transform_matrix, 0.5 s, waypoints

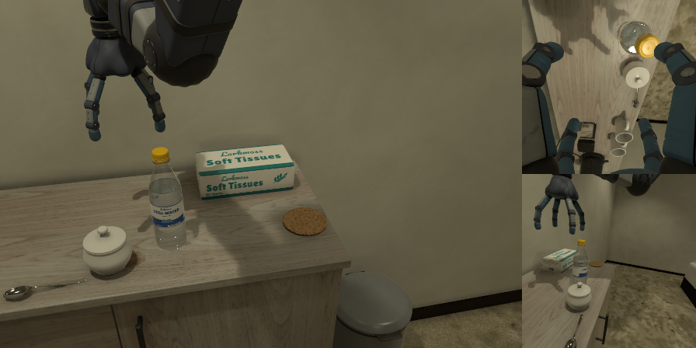R 354 -267 268, 0 0 -100, 17 99 0, 139, tips 0 -78 147, 77 0 147, 0 77 147, -77 0 147. Base. Camera -102 385 602, 24 -82 -52, -96 -28 0
matrix: -0.986 0.169 -0.003 0.354 0.169 0.986 0.000 -0.267 0.002 -0.001 -1.000 0.268; gripper: 0.139; thumb: 0.000 -0.078 0.147; index: 0.077 0.000 0.147; middle: 0.000 0.077 0.147; ring: -0.077 0.000 0.147
base: 0.000 0.000 0.000

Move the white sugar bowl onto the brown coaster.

matrix: -0.867 0.499 0.000 0.408 0.499 0.867 0.001 -0.204 0.000 0.001 -1.000 0.231; gripper: 0.131; thumb: 0.000 -0.073 0.147; index: 0.073 0.000 0.147; middle: 0.000 0.073 0.147; ring: -0.073 0.000 0.147
